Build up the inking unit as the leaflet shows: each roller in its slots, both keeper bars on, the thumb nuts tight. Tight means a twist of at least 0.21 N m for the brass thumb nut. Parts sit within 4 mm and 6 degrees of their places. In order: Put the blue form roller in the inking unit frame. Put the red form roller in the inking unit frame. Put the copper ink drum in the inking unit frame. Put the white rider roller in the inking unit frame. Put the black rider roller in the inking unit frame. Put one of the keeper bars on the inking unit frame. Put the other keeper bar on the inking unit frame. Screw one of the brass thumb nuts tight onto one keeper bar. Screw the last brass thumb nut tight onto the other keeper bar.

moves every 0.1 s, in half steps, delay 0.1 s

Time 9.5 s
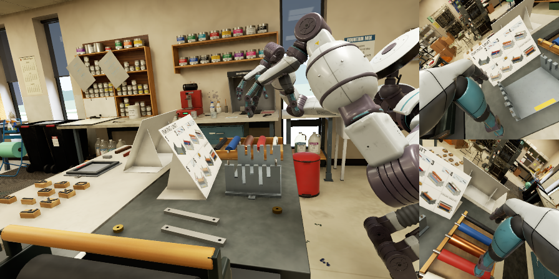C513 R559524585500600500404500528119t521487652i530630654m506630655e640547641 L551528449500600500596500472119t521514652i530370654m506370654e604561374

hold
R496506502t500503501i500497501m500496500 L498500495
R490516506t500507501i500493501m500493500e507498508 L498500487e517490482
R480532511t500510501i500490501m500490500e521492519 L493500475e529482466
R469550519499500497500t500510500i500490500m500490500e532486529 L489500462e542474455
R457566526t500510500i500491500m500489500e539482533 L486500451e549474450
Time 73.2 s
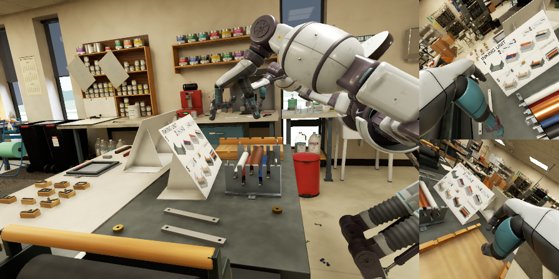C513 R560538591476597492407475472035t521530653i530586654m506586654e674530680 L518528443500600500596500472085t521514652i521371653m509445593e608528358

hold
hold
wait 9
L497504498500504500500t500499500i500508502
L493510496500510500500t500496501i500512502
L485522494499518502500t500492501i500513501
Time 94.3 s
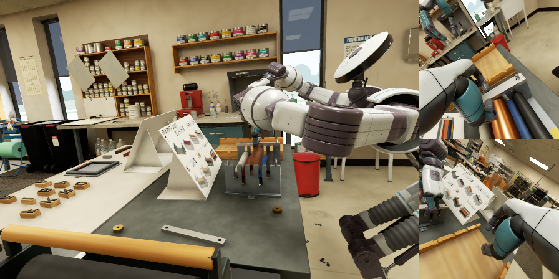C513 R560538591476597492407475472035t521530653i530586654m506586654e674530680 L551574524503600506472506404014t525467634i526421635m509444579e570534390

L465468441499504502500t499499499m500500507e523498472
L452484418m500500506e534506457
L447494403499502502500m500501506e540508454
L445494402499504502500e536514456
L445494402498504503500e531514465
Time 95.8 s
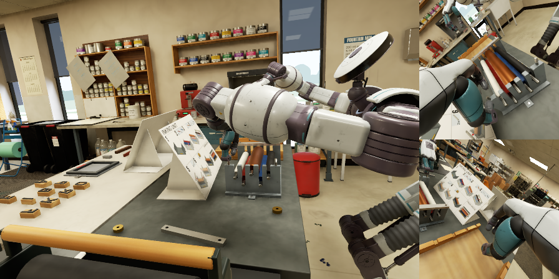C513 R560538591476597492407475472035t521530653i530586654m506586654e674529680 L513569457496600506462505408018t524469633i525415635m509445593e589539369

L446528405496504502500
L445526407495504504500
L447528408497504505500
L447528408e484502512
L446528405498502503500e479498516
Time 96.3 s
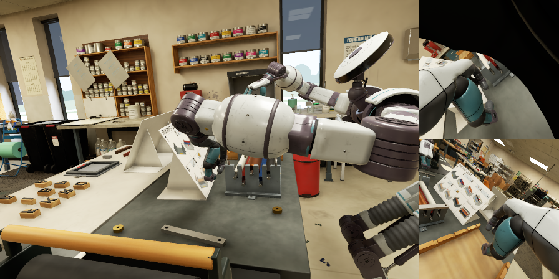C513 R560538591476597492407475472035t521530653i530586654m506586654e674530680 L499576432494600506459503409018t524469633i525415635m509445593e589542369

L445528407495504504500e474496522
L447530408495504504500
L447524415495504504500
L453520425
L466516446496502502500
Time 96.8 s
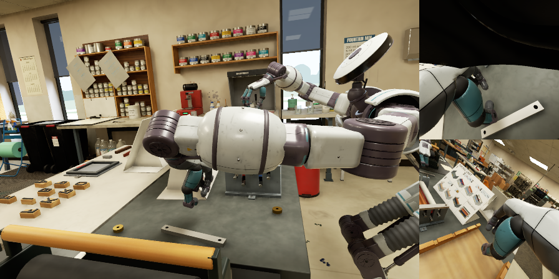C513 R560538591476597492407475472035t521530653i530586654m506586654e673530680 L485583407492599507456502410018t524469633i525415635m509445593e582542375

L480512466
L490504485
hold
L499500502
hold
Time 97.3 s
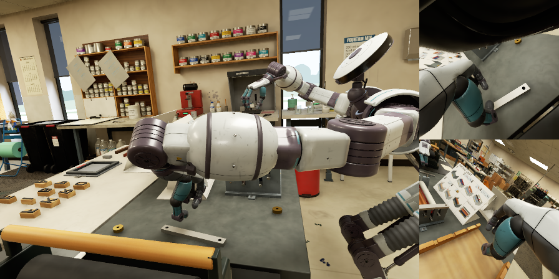C513 R560538591476597492407475472035t521530653i530586654m506586654e673530680 L480586398491599506455501411018t524469633i525415635m509445593e577543380

L499502502
L497510501498500496500
L498524503495500493500
L496548507493502489500e477506524
L494568506492502486500e475514532
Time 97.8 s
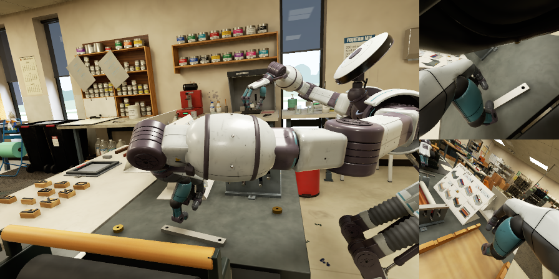C513 R560538591476597492407475472035t521530653i530586654m506586654e673530680 L480588399493600504455500411018t524469633i525415635m509445593e576543381

L496568502e479520520
L497558501t500498500i500501500e496520507
L501540498t500495500i500505500
L501526498
L502514501i500505500
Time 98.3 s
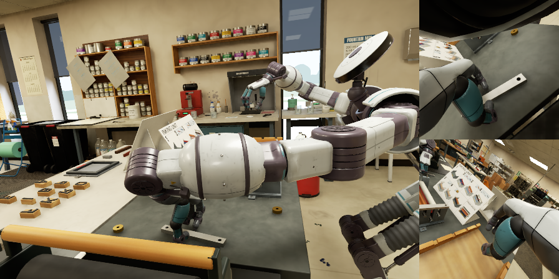C513 R560538591476597493407475472035t521530653i530586654m506586654e674529680 L480604399499600500454500411014t524466633i526418635m509445593e572548386

Li501505500
L500502500t500503500
Lt500504500i500504501
Lt500501500i499500500
Lt500494498i500503498m500500498
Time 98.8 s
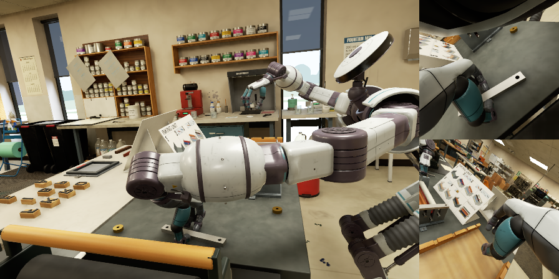C513 R560538592476597492407475472035t521530653i530586654m506586654e674529680 L480605400499600500454500411012t524467633i526424635m509445593e572548385

Lt501489496i501507496m500501496
Lt501487495i502511495
Lm500500496
Li502511496m500500496
Lm500500496
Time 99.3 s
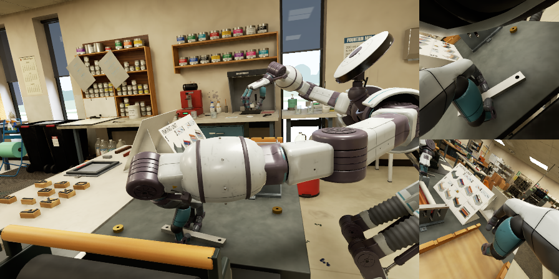C513 R560538591476597492407475472035t521530653i530586654m506586654e674529680 L480605399499600500454500411006t524462632i527425634m509446588e572548385

Li502511495m500500496
L500500500m500500496
L500492500
L500482500m500500497
L500464500
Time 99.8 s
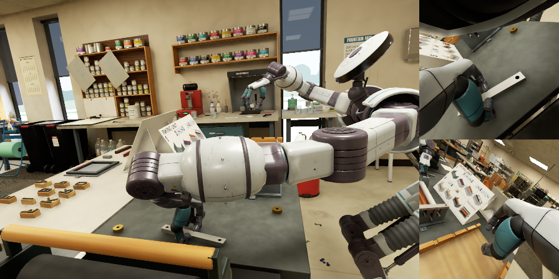C513 R560538591476597492407475472035t521530653i530586654m506586654e674529680 L480604399499600500454500411006t524462632i527425635m509446582e572548385

L504448505m500499498
L521434524500498500500
L541430542501496498500e542476455
L554428551501494498500e550474448
L558428556503492499500
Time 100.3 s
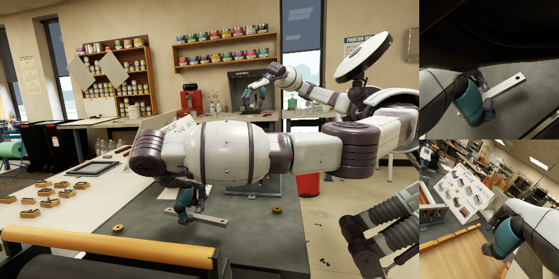C513 R559538591476597492407475472035t521530653i530586654m506586654e674530680 L484591404499600500455499411007t524462632i527425635m509445579e577543380

L559426559503494499500
L560432560504494498500
L560436564504494498500
L561444567504492498500
L564454573504494498500e531494474
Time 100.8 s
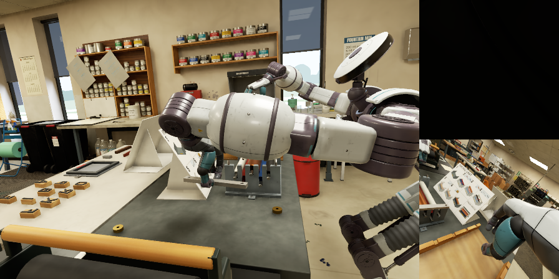C513 R560538591476597492407475472035t521530653i530586654m506586654e674530680 L499573419499600500461500408007t524462632i527425635m509445579e589540369

L568464578504494498500e533496478
L569476581504494498500e531500478
L568486582504492498500e527504481
L566492586505494498500e522502485
L565500583505494498500e519502488
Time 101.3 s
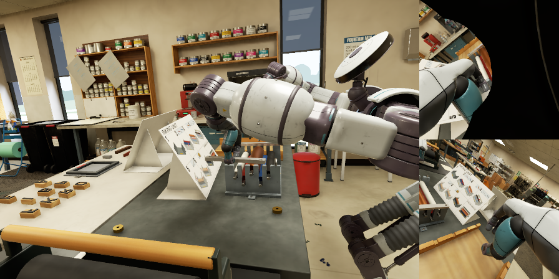C513 R560538591476597492407475472035t521530653i530586654m506586654e674529680 L517565439500600501467501406007t524462632i527425635m509445579e596539364

L560504576504494498500e515502490
L551506564504494498500
L533512539
L515520518
L504516505503498499500
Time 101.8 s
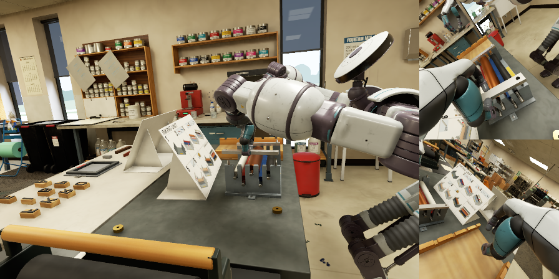C513 R560538592476597492407475472035t521530653i530586654m506586654e674529680 L531566457500600502471502404007t524462632i527425635m509445579e600540361

hold
hold
hold
hold
L500500500501500498500
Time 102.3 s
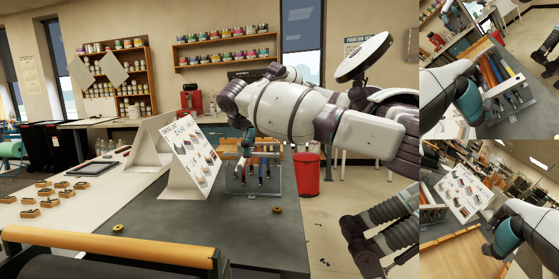C513 R560538591476597492407475472035t521530653i530586654m506586654e674529680 L531568457500600503472503404007t524462632i527425635m509445579e601541361

L501504498502496497500
L503506499503494495500
L503508499
L502510501503498499500
L500512500t502490497i502512494m500499499
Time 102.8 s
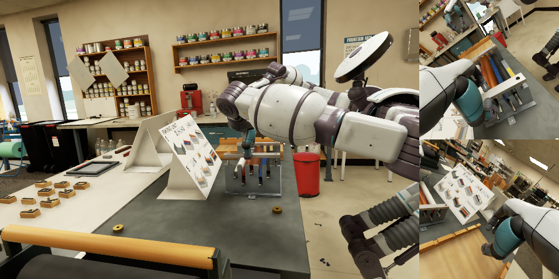C513 R560538591476597492407475472035t521530653i530586654m506586654e674529680 L532569457503600505474506403007t524462632i527425635m509445579e601541360

L500512500
L500510500
L500510500
L500510500
L500510500
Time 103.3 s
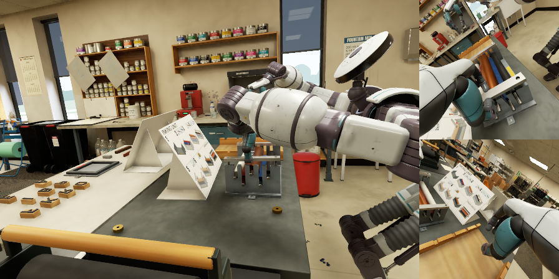C513 R560538591476597492407475472035t521530653i530586654m506586654e674529680 L532572457503600506475506403007t524462633i527425635m509444579e602542360

L500506500
L501502498
L503500499
hold
L502500501
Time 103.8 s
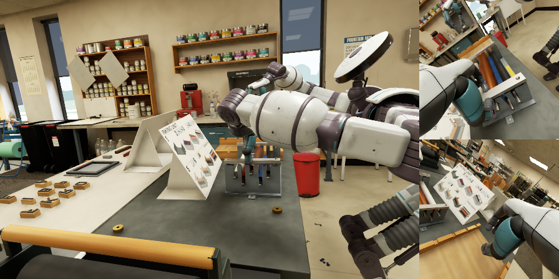C513 R560538591476597492407475472035t521530653i530586654m506586654e674529680 L532574457503600506475506403007t524462633i527425635m509444579e603543359

L501502503
L501504503
L500506500
L500508500
L500510500
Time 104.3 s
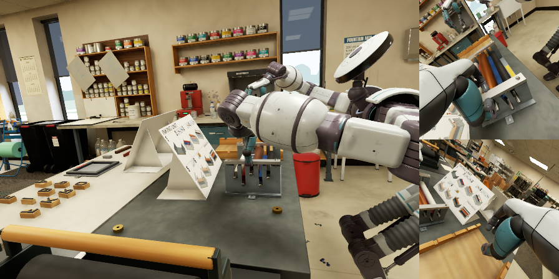C513 R560538591476597492407475472035t521530653i530586654m506586654e674529680 L532575457503600506475506403007t524463633i527426635m509444579e603543359

L500508500
L500508500
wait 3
Lt501495498i501506497
L497504501t500501500i500501500
Li500499500
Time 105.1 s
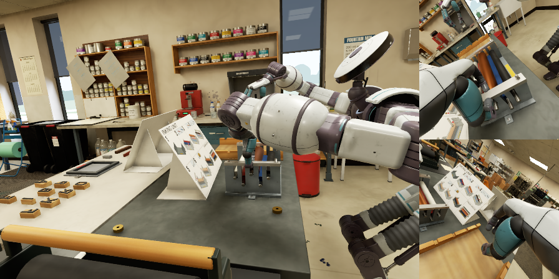C513 R560538591476597492407475472035t521530653i530586654m506586654e674529680 L532576458503600506475506403008t524463633i527426635m509444579e603543359

hold
Lt500501500i500499500
L500498500t500502500i500499500
L500486500t500505500i499495500m500500501
L500472500t500507500i499490499m500501506
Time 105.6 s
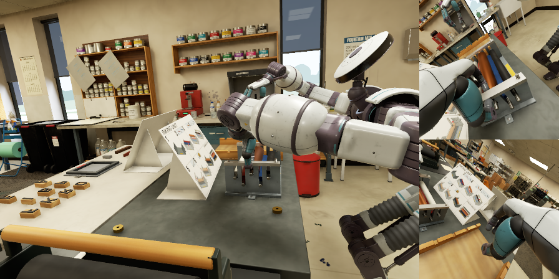C513 R560538591476597492407475472035t521530653i530586654m506586654e674529680 L532576458503600506475506403012t524466633i526423635m509444579e602543360

L500452500t500504500i499492500m500500507
Re500502500 L500438500t500500501m500500507e489480507
L499444502t500498500m500500507
L499460502m500501506
L500482500m500501505
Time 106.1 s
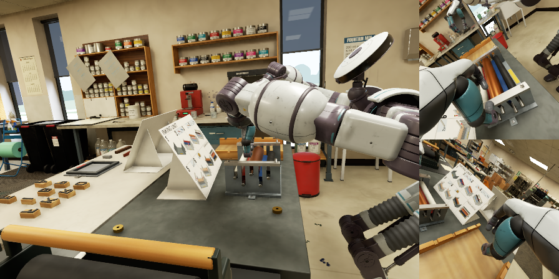C513 R560538592476597492407475472035t521530653i530586654m506586654e674530680 L532564458503600506475506403019t524469633i525414635m509445589e601540361

hold
hold
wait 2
Lt501503505i500496507m500500505
Lt500514516i501482517m499498525
Lt501530520i503467518m498473550
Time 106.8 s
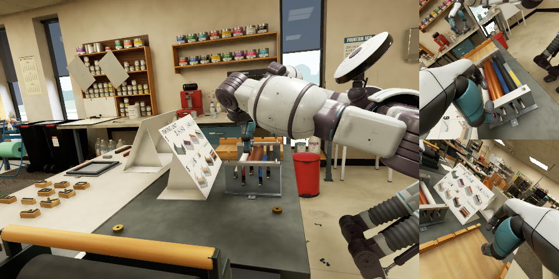C513 R560538591476597492407475472035t521530653i530586654m506586654e674530680 L532562458503600506475506403020t524470634i525413637m509446594e600540361

Lt500537513i504468510m499433552
Lt498529503i507478501m502437532
Lt497514498i506490498m502463508
Lt497505499m502481500
hold
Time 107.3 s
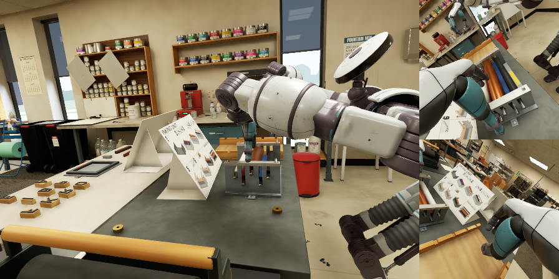C513 R560538591476597492407475472035t521530653i530586654m506586654e674530680 L532562458503600506475506403115t523512653i532372654m508381655e600540361

hold
L504498489t500498501i500501500m500502500
L510494474498498499500t500494501i500504500m500507499
L520490449497494501500t500491501i500506499m500510499
L530494427497492501500t500489501i501505499m500510500
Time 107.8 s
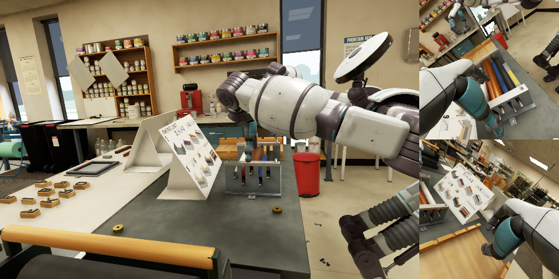C513 R560538592476597492407475472035t521530653i530586654m506586654e674530680 L532562455503600506475506403115t521511652i533378656m509374655e602540360

L535514414497490501500t500490500i501504498m500510500
L536540412496488500500t500493500i500505499m500510500
L534562420495488502500i500508499m500511500
L531576430495490502500t500499498i500510500m500511500
L527576437496490500500t500495499i500510500m500511500
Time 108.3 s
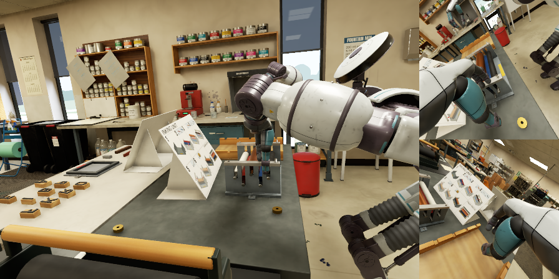C513 R560538591476597492407475472035t521530653i530586654m506586654e674530680 L542570433501600502486502401086t522498653i534390654m509393654e625547349

L522566446497490501500t500492500i500510500m500511500
L516546461497494501500t500490500i500510500m500511500
L509530475497496501500t500489500i500511500m500505500
L504514489t500489500i500505500m500504500
Lt500489500i500505500m500503500
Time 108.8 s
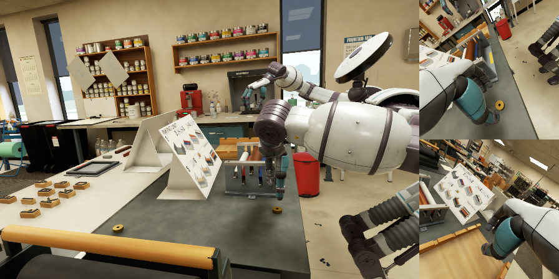C513 R560538591476597492407475472035t521530653i530586654m506586654e674530680 L546584422500600500492500400057t522484653i534407655m509408654e636549345

Lt499500500i500501500m500501500
Lt500494499i500506499m500504499
Lt500499500i500502500m500501500
Lt500496500
Lt500498500i500500501m500501500
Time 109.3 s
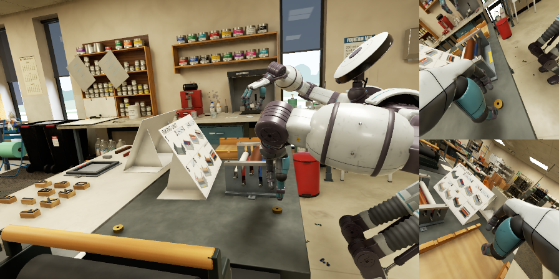C513 R560538591476597492407475472035t521530653i530586654m506586654e674530680 L546584421500600500492500400045t521476653i534411654m509411654e636549345

Lt500500501m500499500
L499510502t500500501
L499522502502500501500t500493499i500503499m500503499
L497540501t500497500i500499500m500500501
L497552501m500499501
Re500498500 L497552501i500498500e505508498
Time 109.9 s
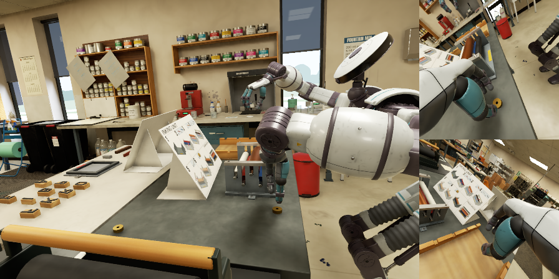C513 R560538591476597492407475472035t521530653i530586654m506586654e674530680 L546588422500600500492500400039t522471653i534413654m509412654e637549345

L500542500t500499500i500503500m500502500
L500530500t500495500i500506500m500506500
L502522501t500494500
L500512500t500495500i500506500m500506500
L500504500t500495500i500506500m500506500
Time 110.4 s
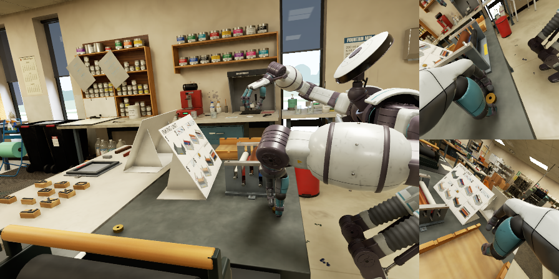C513 R560538591476597492407475472035t521530653i530586654m506586654e674529680 L546599422500600500492500400031t521468653i534416655m509416655e637550345

Lt500496500i500506500m500506500
Lt500495500i500506500m500506500
Lt500500499i500501500m500506500
Lt500496499i500503499m500502499
Lt501489497i499505498m500503498
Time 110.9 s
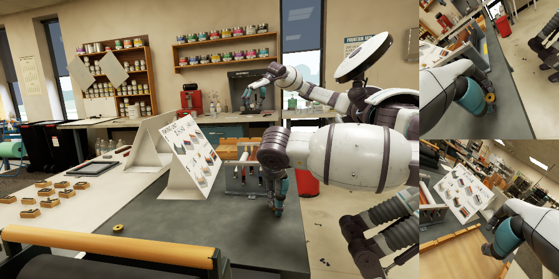C513 R560538591476597492407475472035t521530653i530586654m506586654e674529680 L546599422500600500492500400023t521466654i534422655m509423655e638550345

Lt501486497i499506498
Lt501488497m499504498
Lm499505498
hold
hold
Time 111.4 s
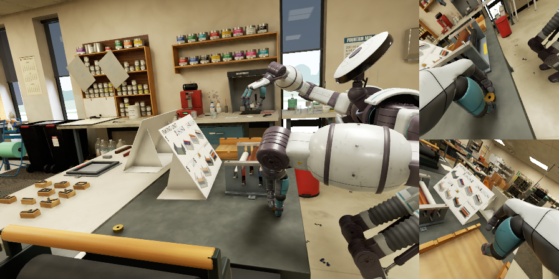C513 R560538591476597492407475472035t521530653i530586654m506586654e674529680 L546599422500600500492500400021t521464653i534422655m509423655e638550345

L500486500
L499470502
L501444510
L504422521
L508404534
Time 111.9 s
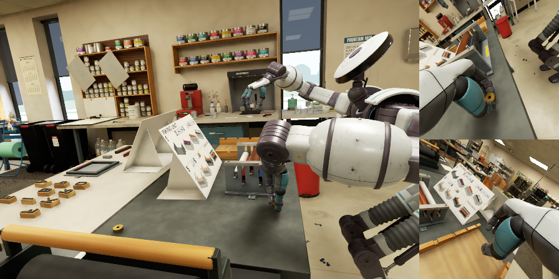C513 R560538591476597492407475472035t521530653i530586654m506586654e674529680 L546593422500600501492500400021t521464653i534422655m509423654e637550345

L511398545t501488497i499507498
L515400555t501487497i499508498m500506498
L516408564t501485496m500506497
L522428579t501484496i499509497m500507497
L527446594t501487497i499508498m500505498
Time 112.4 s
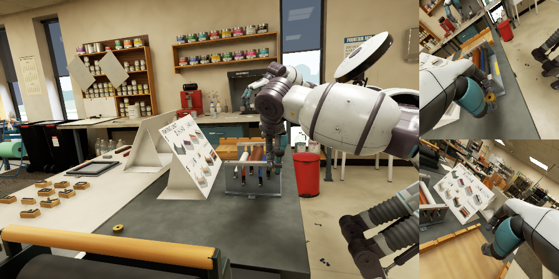C513 R560538591476597492407475472035t521530653i530586654m506586654e674529680 L549568435499600500492500400020t521464653i534423655m509424654e629547348

L530468605t501485497m500506498
L532486610t502484496i498508498
Re501500498 L532498610e450480522
L532500610i498509497e446476527
L531500612e440474533
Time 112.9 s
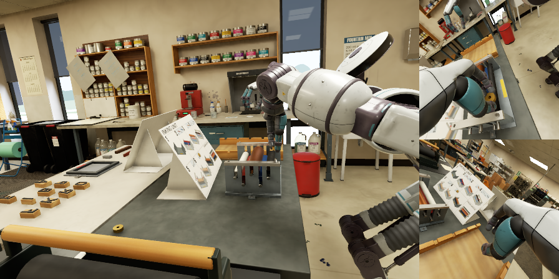C513 R560538591476597493407475472035t521530653i530586654m506586654e674529680 L557560462500600499492499400020t521463653i534422655m509424654e615543353

L531502612e435476537
L529502611
L529502611
L529504611
L531504612e427468560
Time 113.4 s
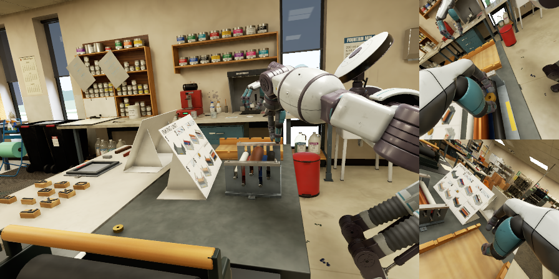C513 R560538591476597493407475472035t521530653i530586654m506586654e674530680 L565560491500600499492499400020t521463653i534422655m509424654e596536364

L529508604e434468559
L526512593e441472559
L518514565
L510508540
L502504517
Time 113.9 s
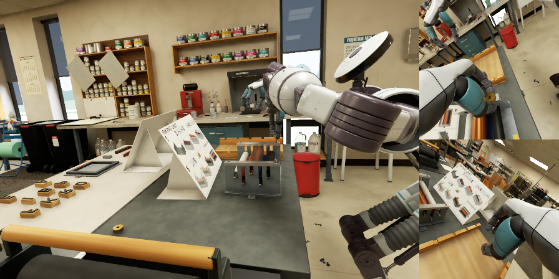C513 R560538592476597492407475472035t521530653i530586654m506586654e674529680 L572562516500600499492499400020t521463653i534422655m509424654e579528380

L500502504t501489497i499507498m500504498
hold
hold
hold
L499500497
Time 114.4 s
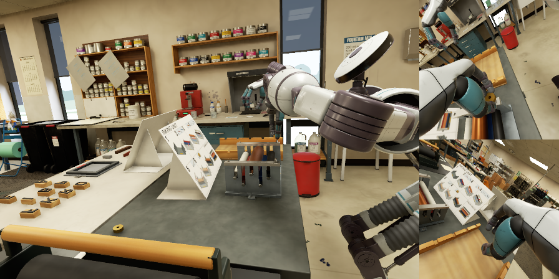C513 R560538591476597492407475472035t521530653i530586654m506586654e674529680 L572563518500600500492500400020t521464653i534422655m509424654e578528381

L500500496
L500504496
L501506498498500499500
L500508500
L500508500
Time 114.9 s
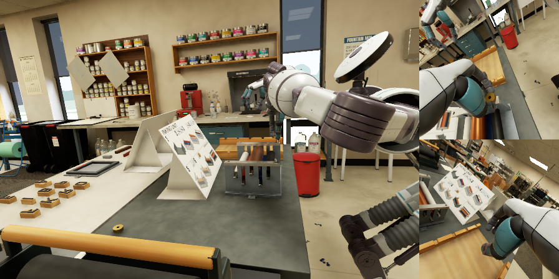C513 R560538591476597492407475472035t521530653i530586654m506586654e674529680 L572564517500600500492500400020t521464653i534422655m509424654e578529381

L500510500
L501510498
L501510498
L498508499
L498506499t502488497i499508498m499505498
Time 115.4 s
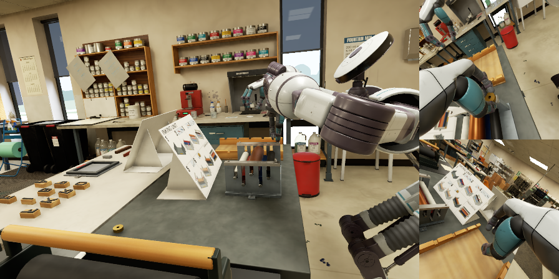C513 R560538592476597492407475472035t521530653i530586654m506586654e674529680 L572566517500600500492500400020t521464653i534422655m509423654e578530381

Lt502489498i499507498
L500500500t502488497i499508497
Lt502486496i498509497m500506498
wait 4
Lt501487497
L499502497t501494499i500504499m500503499
L498504496502498501500t500501500i500499500m500499500
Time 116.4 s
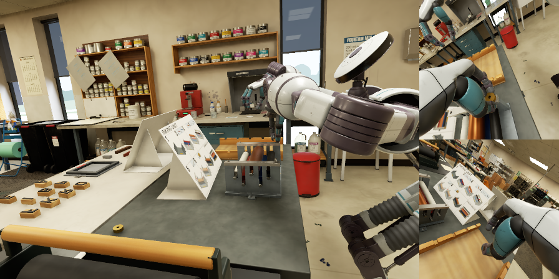C513 R560538592476597492407475472035t521530653i530586654m506586654e674529680 L572567518500600500492500400020t521463653i534422655m509423654e578530381

hold
Lt500501500
Lt500501500i499500500m500499500
L494502499i500501500m500501500
L476502493t500502500i500499500m500498500
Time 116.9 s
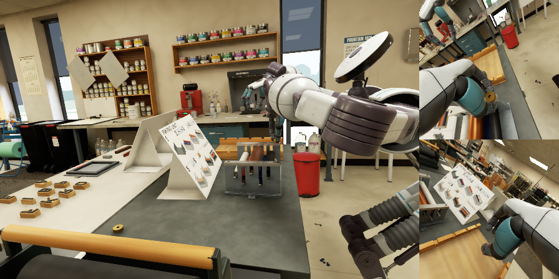C513 R560538592476597492407475472035t521530653i530586654m506586654e674529680 L572567517500600501493501400024t522465653i534419655m509421655e579531380

L468502487t500501500i500499499
L513500485
L564498488i498506498
L565498511i498509498e500484504
L531500531i499505499m500507498
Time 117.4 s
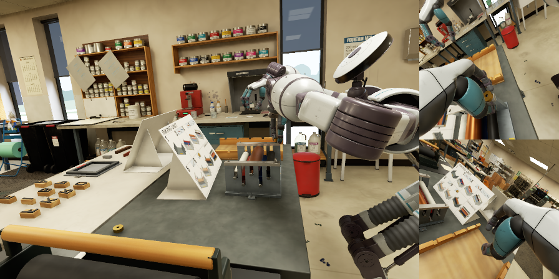C513 R559538591476597492407475472035t521530653i530586654m506586654e674530680 L577567516500600501493501400029t521466653i533418654m509415656e580531379

L463500532i500501501m500507498
L418502518i501498501m500500499
L429502487m500498500
L475502467t495492499e522510473
L542498466t499497500e532500468
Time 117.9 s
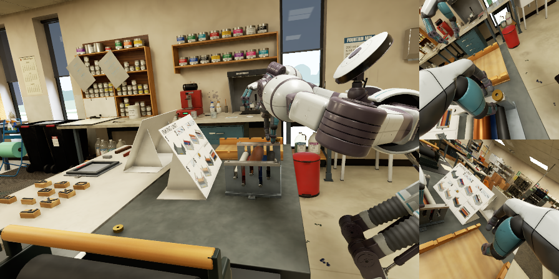C513 R559538592476597492407475472035t521530653i530586654m506586654e674530680 L566568517501600500493500400028t521466653i534418655m509419654e578532381

L585496484t500499500e525492475
L573500514i500507499e498488503
L527502534t500501500e475488527
L459502532m500504499e470496533
L418500515m500501500e479506520
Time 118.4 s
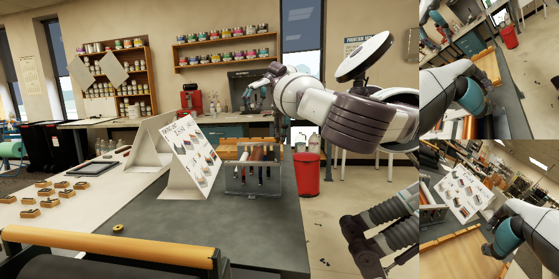C513 R560538591476597493407475472035t521530653i530586654m506586654e674529680 L578567520499600500493500400027t521466653i534419655m509418654e578530381

L430498486t496498499e502510497
L476498466t495492498e522512473
L540498465e533502466
L583502480t500499500
L573504509
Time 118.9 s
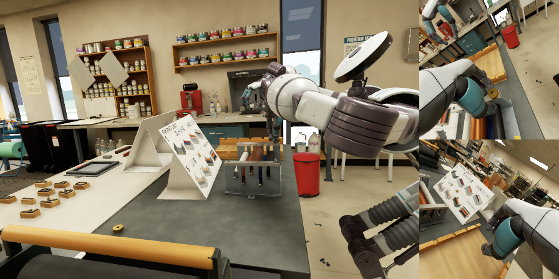C513 R560538592476597492407475472035t521530653i530586654m506586654e674530680 L574567515500600501493501400031t521465653i534416655m508413656e581531378

L528504532
L459502532m500505498
L415502516m500501499e478504522
L429502487e503506495
L475500467t496493499m500499501
